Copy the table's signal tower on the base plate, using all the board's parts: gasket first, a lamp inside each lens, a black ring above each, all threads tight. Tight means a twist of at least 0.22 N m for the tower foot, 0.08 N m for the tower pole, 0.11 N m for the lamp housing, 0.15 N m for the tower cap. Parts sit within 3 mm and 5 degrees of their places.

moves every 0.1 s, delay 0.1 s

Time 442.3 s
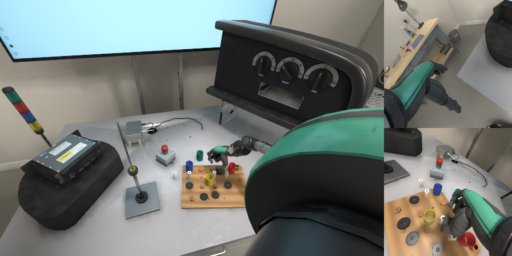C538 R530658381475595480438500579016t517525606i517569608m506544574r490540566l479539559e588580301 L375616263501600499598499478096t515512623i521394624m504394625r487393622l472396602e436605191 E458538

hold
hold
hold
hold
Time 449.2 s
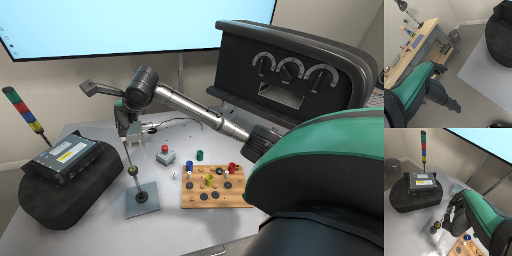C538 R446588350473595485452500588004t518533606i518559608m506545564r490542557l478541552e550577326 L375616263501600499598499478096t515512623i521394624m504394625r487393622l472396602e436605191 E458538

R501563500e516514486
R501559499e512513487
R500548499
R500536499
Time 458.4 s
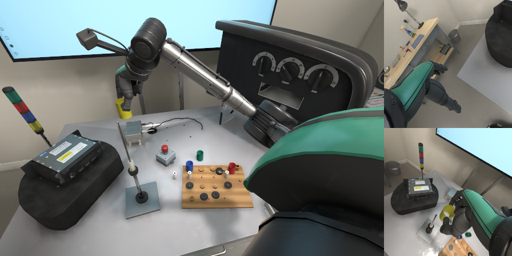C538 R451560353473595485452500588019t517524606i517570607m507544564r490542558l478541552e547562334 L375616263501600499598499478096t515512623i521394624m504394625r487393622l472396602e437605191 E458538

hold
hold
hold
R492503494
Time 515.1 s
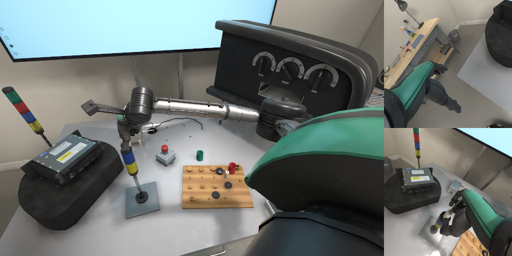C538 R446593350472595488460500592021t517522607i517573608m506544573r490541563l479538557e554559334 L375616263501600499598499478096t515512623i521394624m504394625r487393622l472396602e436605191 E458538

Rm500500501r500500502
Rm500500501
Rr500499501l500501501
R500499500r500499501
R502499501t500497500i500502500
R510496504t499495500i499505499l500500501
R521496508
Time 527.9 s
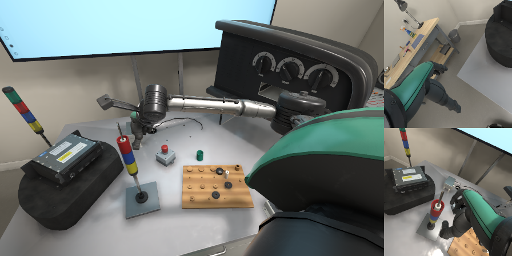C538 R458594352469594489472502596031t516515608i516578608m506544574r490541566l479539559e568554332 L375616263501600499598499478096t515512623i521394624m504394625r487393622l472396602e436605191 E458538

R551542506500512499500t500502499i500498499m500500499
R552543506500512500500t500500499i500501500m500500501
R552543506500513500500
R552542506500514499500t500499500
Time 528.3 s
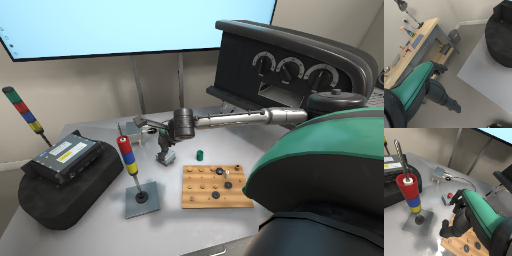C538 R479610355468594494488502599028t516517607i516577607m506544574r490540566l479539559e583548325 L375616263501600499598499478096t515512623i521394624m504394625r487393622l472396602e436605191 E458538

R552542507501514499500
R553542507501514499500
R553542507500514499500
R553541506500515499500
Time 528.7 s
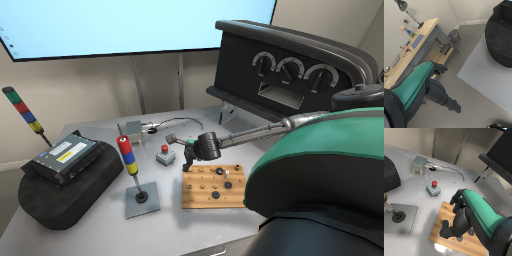C538 R500628358468595501507501600029t516516607i516578607m506544575r490540566l479539559e590543321 L375616263501600499598499478096t515512623i521394624m504394625r487393622l472396602e436605191 E458538

R553541506500515499500
R554540506501514499500
R553540507501513499500
R553540507500513499500
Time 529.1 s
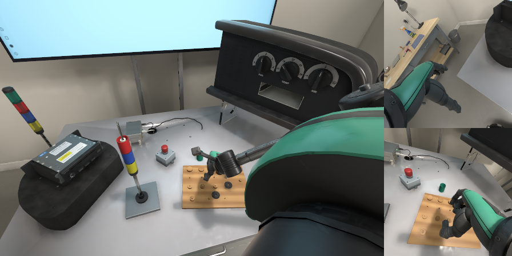C538 R522644361470595508527500596029t516516607i516578607m506544575r490540566l479539559e591543319 L375616263501600499598499478096t515512623i521394624m504394625r487393622l472396602e436605191 E458538

R552539507500512500500
R550537506500511500500
R539531504500508499500
R526523502500505499500
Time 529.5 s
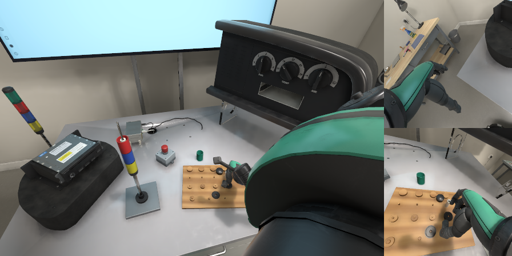C538 R542660364471595513542501591029t516516607i516578607m506544575r490540566l479539559e591547318 L375616263501600499598499478096t515512623i521394624m504394625r487393622l472396602e436605191 E458538

R513513501
hold
hold
hold
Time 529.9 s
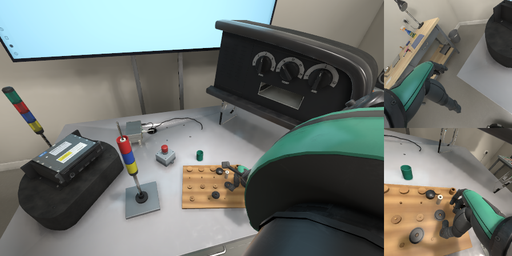C538 R547665365472595513545501589029t516516607i516578607m506544575r490540566l479539559e591549318 L375616263501600499598499478096t515512623i521394624m504394625r487393622l472396602e436605191 E458538

hold
R493512504
R488524507e487525504
R490527506e486525504
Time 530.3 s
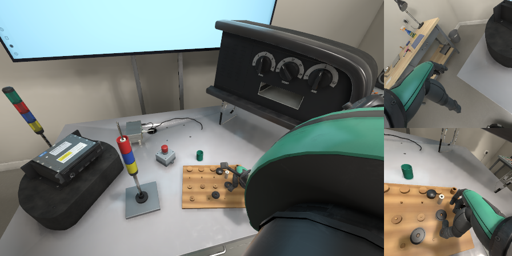C538 R545670366472595513545501589029t516516607i516578607m506544575r490540566l479539559e589554319 L375616263501600499598499478096t515512623i521394624m504394625r487393622l472396602e436605191 E458538

R496520503
R500511500
hold
hold
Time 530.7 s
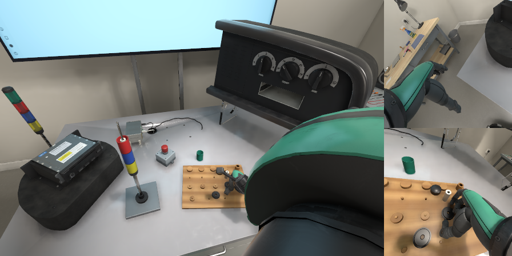C538 R544675367472595513545500590029t516516607i516578607m506544575r490540566l479539559e586558319 L375616263501600499598499478096t515512623i521394624m504394625r487393622l472396602e436605191 E458538

Rt500502500i500497501
R500500500t501508500i501492501
Rt501512500i501488500
Rt501510500i501488500
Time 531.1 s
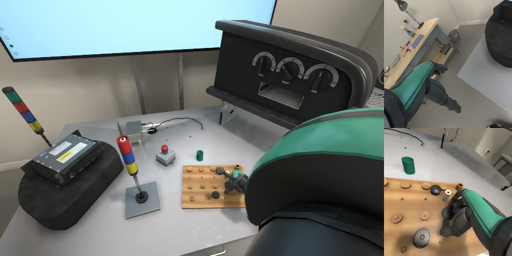C538 R544675367472595513545500589019t517523607i517570608m506544575r490540566l479539559e586558319 L375616263501600499598499478096t515512623i521394624m504394625r487393622l472396602e436605191 E458538

Rt500499500i501495500
Rt500497498i501498498m500500499
Rt500500498i501497497m500500497r500500497l500500498
hold
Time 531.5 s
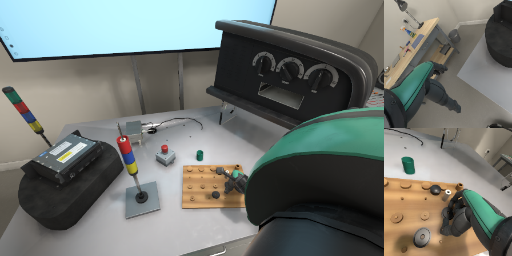C538 R544675367472595514545500589019t517521606i518567607m506544573r490540565l479539559e586558319 L375616263501600499598499478096t515512623i521394624m504394625r487393622l472396602e436605191 E458538

Rt500504499i500495499m500500497r500500497l501500497
Rm500500497r500500497
Rm500500497l501501498
Rm500500497r500500497l500501498
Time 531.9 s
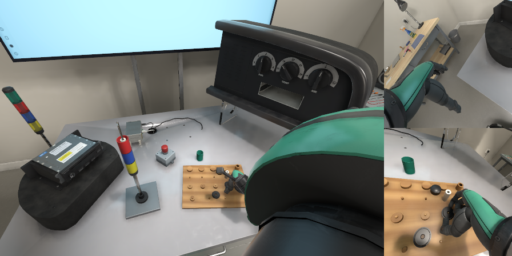C538 R544675367472595513545500589018t517523607i517568608m506544569r490540561l479540555e586558319 L375616263501600499598499478096t515512623i521394624m504394625r487393622l472396602e436605191 E458538

Rm500500497l500500498
R500499500t499502499m500500497r500501498l500501498
R500491500
R498481500m500501498r500501499l500501499
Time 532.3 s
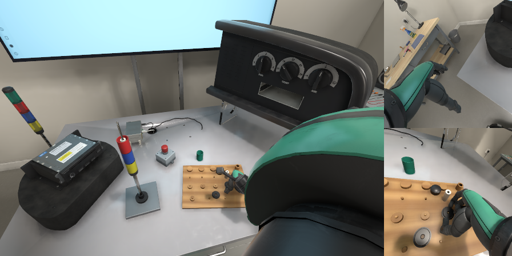C538 R544674367472595513545500589018t517523607i517568608m506544566r490540559l478541553e586558319 L375616263501600499598499478096t515512623i521394624m504394625r487393622l472396602e436605191 E458538

R490469498500498500500
R480462495500495500500r500501499
R468456493500492500500
R459453492500489500500
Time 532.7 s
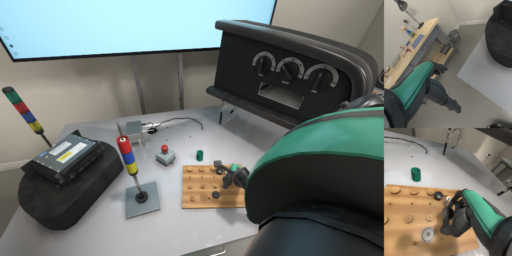C538 R537660365472595512539500592019t517523607i517568608m506545565r490541558l478541552e590548319 L375616263501600499598499478096t515512623i521394624m504394625r487393622l472396602e436605191 E458538

R454452493500488500500
R454452494500488500500
R453452494500487501500
R453452494500487501500
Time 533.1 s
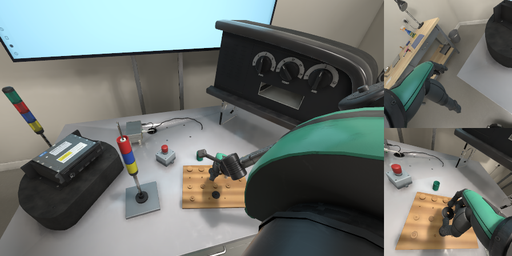C538 R518640362470595507523500597019t517523607i517568608m506545565r490541558l478541552e591542319 L375616263501600499598499478096t515512623i521394624m504394625r487393622l472396602e436605191 E458538

R454452495500487501500
R454451495500487500500
R454451495500487500500
R454451495499488500500
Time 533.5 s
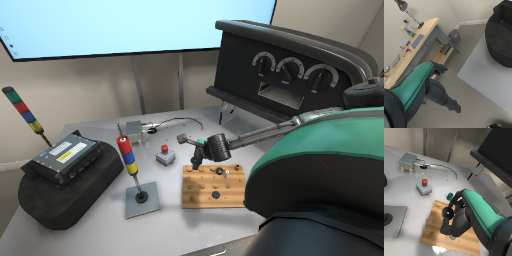C538 R499620359470595502505499600019t517523607i517568608m506545565r490541558l478541552e590541321 L375616263501600499598499478096t515512623i521394624m504394625r487393622l472396602e436605191 E458538

R455451496499488501500
R455450495500488501500
R455450495500489501500
R455450495500490500500e471512518
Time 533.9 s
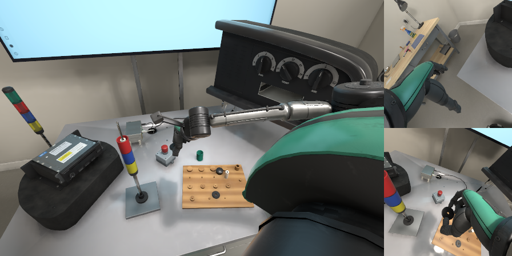C538 R481600357469595497489500599019t517523607i517568608m506545565r490541558l478541552e584545325 L375616263501600499598499478096t515512623i521394624m504394625r487393622l472396602e436605191 E458538

R456450495500490500500
R455449494500490500500
R456451493500490501500
R457454494500490501500
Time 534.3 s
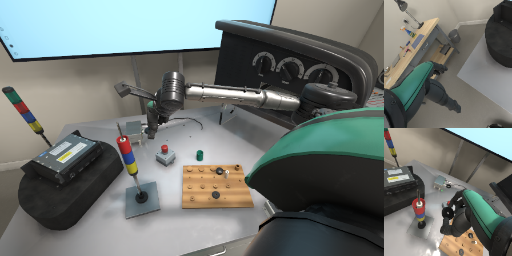C538 R463580354470595492475500597019t517523607i517568608m506545565r490541558l478541552e569549333 L375616263501600499598499478096t515512623i521394624m504394625r487393622l472396602e436605191 E458538

R465465495500493500500
R474477495500496500500
R486489497
hold
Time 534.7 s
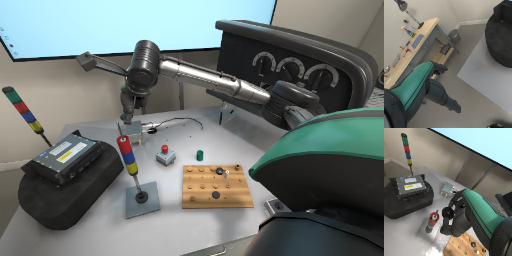C538 R452569352471595490468500595019t517523607i517568608m506545565r490541558l478541552e556550336 L375616263501600499598499478096t515512623i521394624m504394625r487393622l472396602e437605191 E458538

hold
hold
hold
hold
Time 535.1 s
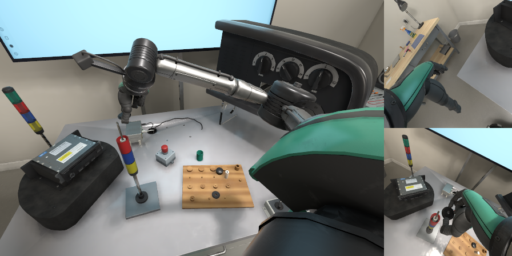C538 R452569352470595490469500595019t517523607i517568608m506545565r490541558l478541552e556550336 L375616263501600499598499478096t515512623i521394624m504394625r487393622l472396602e436605191 E458538

R494501497
R488502494
R486503493
R488504495
R493506498
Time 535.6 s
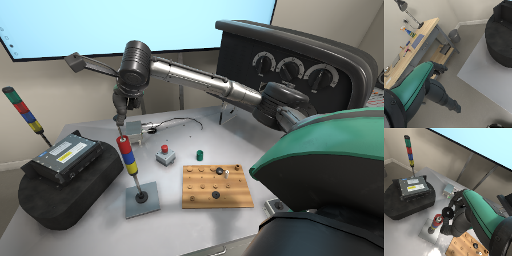C538 R448570350471595490469500595019t517523607i517568608m506545565r490541558l478541552e551552337 L375616263501600499598499478096t515512623i521394624m504394625r487393622l472396602e437605191 E458538

R497507501
R500509502
R501511501
R501520500
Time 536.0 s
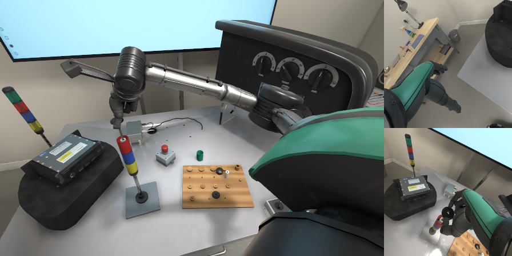C538 R446573350470595490469500595019t517523607i517568608m506545565r490541558l478541552e551553337 L375616263501600499598499478096t515512623i521394624m504394625r487393622l472396602e436605191 E458538

R500528500e506507497
R500532500e506507497
R500529500e504507497
R500523499e503506498
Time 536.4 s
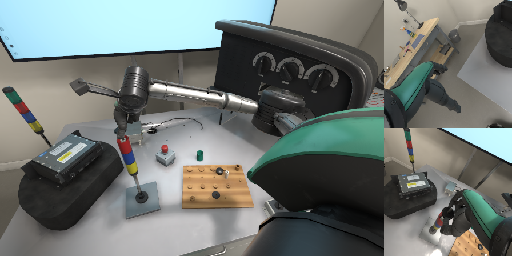C538 R446584351471595490469500595019t517523607i517568608m506545565r490541558l478541552e553556335 L375616263501600499598499478096t515512623i521394624m504394625r487393622l472396602e437605191 E458538

R500515499
hold
R500502500
hold
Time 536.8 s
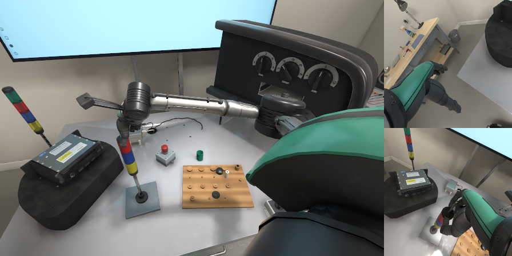C538 R446589350470595490469500595019t517523607i517568609m506545565r490541558l478541552e553557335 L375616263501600499598499478096t515512623i521394624m504394625r487393622l472396602e436605191 E458538

hold
Rt498502498i501494497r500501499
hold
Rt499501500i501497499
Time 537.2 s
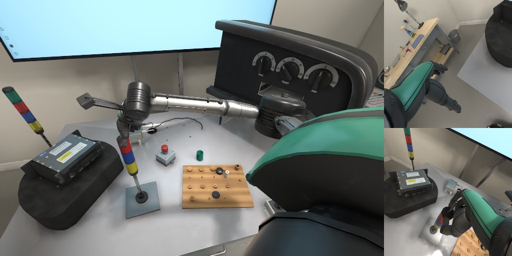C538 R446589351470595490469500595019t516523607i517568608m506545565r490542557l478541552e553557335 L375616263501600499598499478096t515512623i521394624m504394625r487393622l472396602e436605191 E458538

R500500500t501500500i500500501r500499501
Rt501499500i500501500
R500500500t500498500i499502500
Rt499497500i499503500
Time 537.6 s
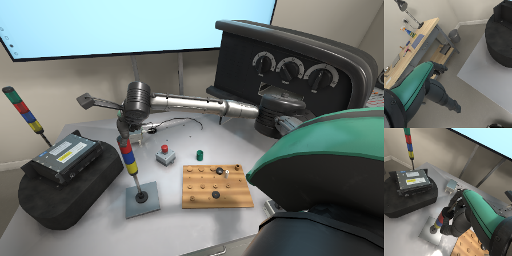C538 R446589351470595490469500595020t517522607i517569609m506545565r490541558l478541552e553557335 L375616263501600499598499478096t515512623i521394624m504394625r487393622l472396602e436605191 E458538

Rt499496501i499503500
Rt498491503i499509500m500499504r500500502l500499502
Rt499493502m500500506r500498503l500498503
Rt500498500m500499507r500498503l500499502
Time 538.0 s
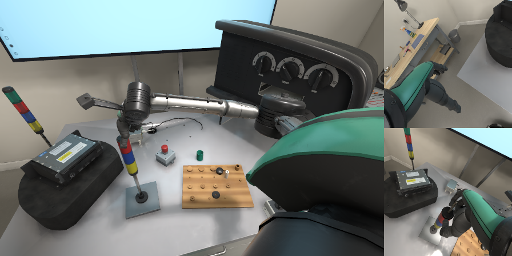C538 R446589350470595490469500595030t515515608i516576609m506544567r490541559l478541554e553557335 L375616263501600499598499478096t515512623i521394624m504394625r487393622l472396602e436605191 E458538

Ri500501500m500500505r500498503l500500502
Rr500500502
Rm500500502r500500502l501500502
Rr500500502
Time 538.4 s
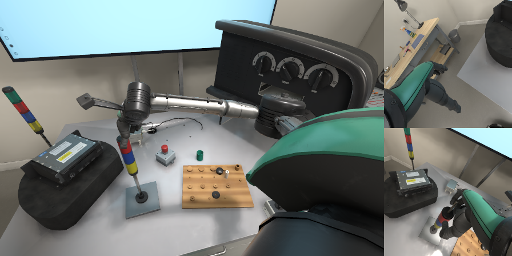C538 R446589350470595490469500595031t516515608i516579609m506544574r490539563l479540557e553557335 L375616263501600499598499478096t515512623i521394624m504394625r487393622l472396602e436605191 E458538

R500499500r500500502l500500502
R506497502r500501501l500500502
R516495505r500501501
R525498507500501500500
R529506508r500501501l500499501
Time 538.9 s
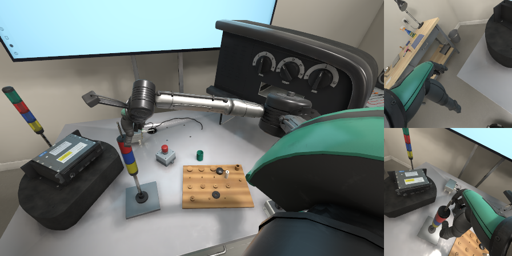C538 R452588352470595490469500595031t516515608i516579609m506544574r490540565l479540559e559555334 L375616263501600499598499478096t515512623i521394624m504394625r487393622l472396602e437605191 E458538

R535518510500502500500t501505499i501495499
R543529512500503500500t501510499i501490499
R549537514500505500500t500502500i500499500m500500499r500500499l501500499
R552540514500505500500t500500499i500499499m500500501r499500500l501500500
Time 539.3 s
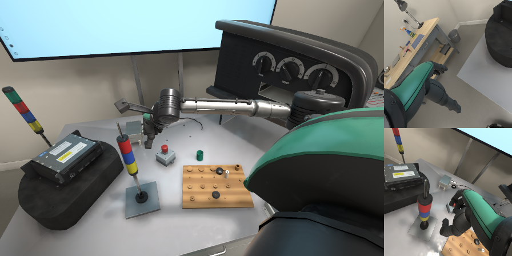C538 R465597356470595492472500596021t517521607i517572608m506544574r490540566l478539560e570553331 L375616263501600499598499478096t515512623i521394624m504394625r487393622l472396602e437605191 E458538

R553541513500506500500t500501499i500496499
R553541513500506500500i501495500r500500501
R553540514500506500500t500503500i500496500
R553540514499507499500t500501500i500499500m500500499
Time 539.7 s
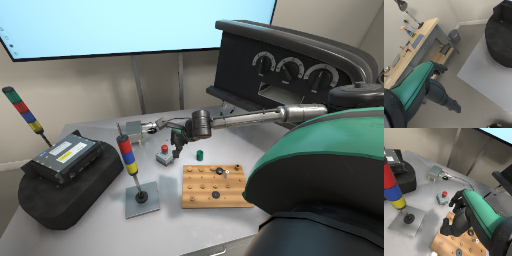C538 R489616363469595494481500598019t517522606i517569608m506544575r490540566l479539560e588543322 L375616263501600499598499478096t515512623i521394624m504394625r487393622l472396602e436605191 E458538

R553539514500507499500t500503499i500497499m500500497r500500498l500500498
R553539514500507500500t501502500i500499500m500500499r499500500l500501500
R554539514500507500500t500501500i500498500r500500499
R555539514500507500500i500501501r500500501l500500501
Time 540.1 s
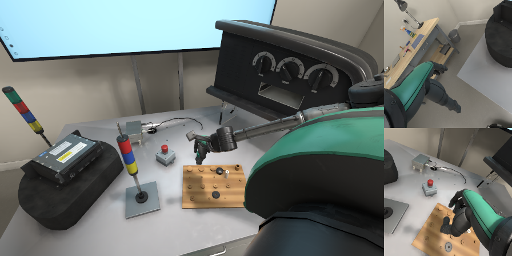C538 R508630368469595496489500599016t517525606i517568607m506543573r490540565l479539559e592538319 L375616263501600499598499478096t515512623i521394624m504394625r487393622l472396602e436605191 E458538

R555538514500506500500m500500501
R555538515500506500500i500501500
R554537514500506499500
R552537513500505499500
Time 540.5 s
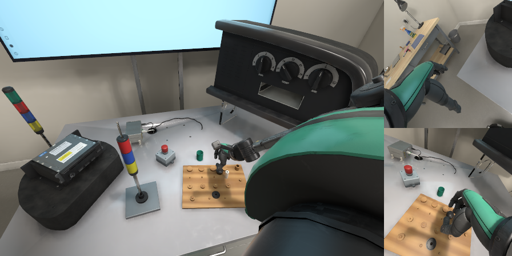C538 R533647375469595499499500600016t517525606i517568608m506543574r490540566l479539560e593538318 L375616263501600499598499478096t515512623i521394624m504394625r487393622l472396602e436605191 E458538

R545533511500504500500
R533527508500503500500
R519517505
R507508502
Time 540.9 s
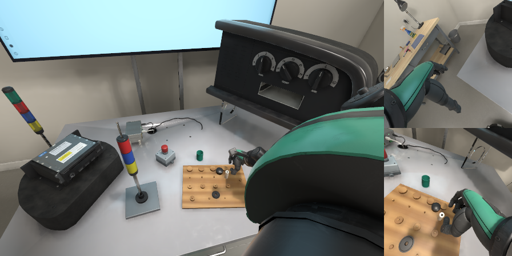C538 R547659379469595500503501600016t517525606i517568608m506543574r490540566l479539560e592544318 L375616263501600499598499478096t515512623i521394624m504394625r487393622l472396602e436605191 E458538

hold
hold
hold
R500499500
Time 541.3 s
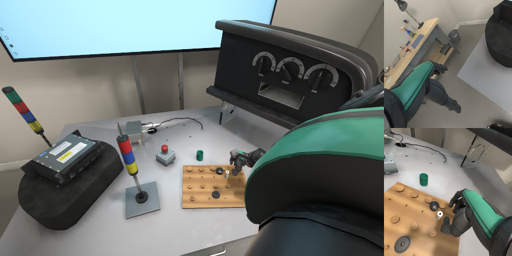C538 R548659379469595500503501600016t517525606i517568608m506543574r490540566l479539560e592544318 L375616263501600499598499478096t515512623i521394624m504394625r487393622l472396602e436605191 E458538

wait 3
R492512501
R485523501
R486526500
R494520501
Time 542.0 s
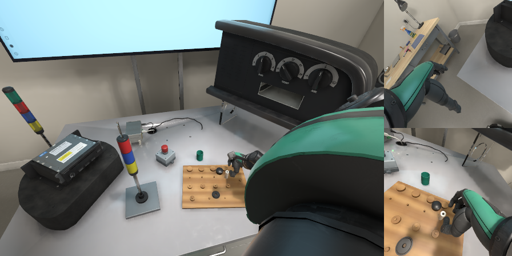C538 R544665379469595500503501600016t517525606i517568608m506543574r490540566l479539560e589551320 L375616263501600499598499478096t515512623i521394624m504394625r487393622l472396602e436605191 E458538

R499512500
hold
hold
Rt501502500i500497500
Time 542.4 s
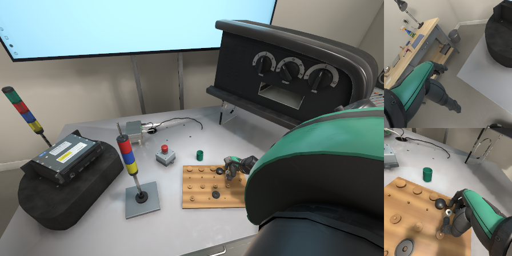C538 R543669379469595500503501600016t517525606i517568608m506543574r490540566l479539560e588554320 L375616263501600499598499478096t515512623i521394624m504394625r487393622l472396602e436605191 E458538

Rt501505500i500495500
hold
Ri500495500
Rt500502500i501495500
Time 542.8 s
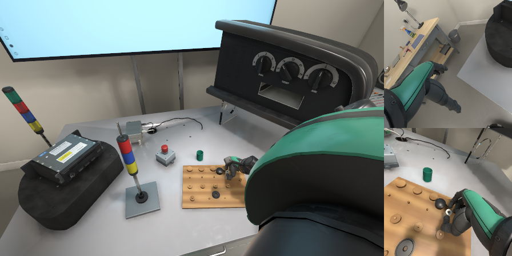C538 R543669379469595500503501600010t518529606i518564608m506543574r490540566l479539560e588554320 L375616263501600499598499478096t515512623i521394624m504394625r487393622l472396602e436605191 E458538

Rt500502500i501495500
Rt500503500i501495500
Rt500499500i500499500
Rt500501499i500498498m500500499r500500499l500500499
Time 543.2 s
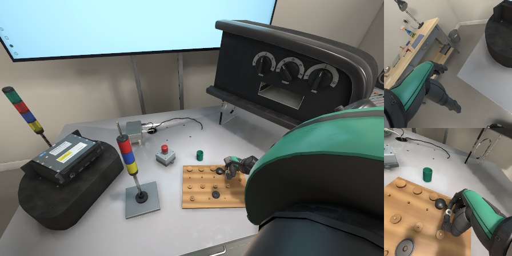C538 R543669379469595500503500600005t517531607i519559609m506543574r490540566l479539560e588554320 L375616263501600499598499478096t515512623i521394624m504394625r487393622l472396602e436605191 E458538

Rt500502499i500497498m500500497r500500497l501500497
Rt501504498
Ri501496499m500500497r500500497l501500497
Rt500503499m500500497r500500497
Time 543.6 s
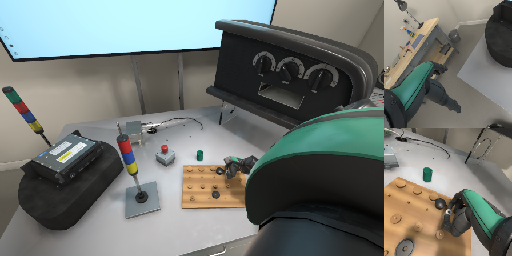C538 R543669379469595500503500600005t518532606i518560608m506543571r490540563l479539557e588554320 L375616263501600499598499478096t515512623i521394624m504394625r487393622l472396602e436605191 E458538

Ri501495498m500500497r500500497l500500498
Rm500500497r500500497l500500498
R500498500m500500497r500501498l500501498
R500491500m500500497r500501498
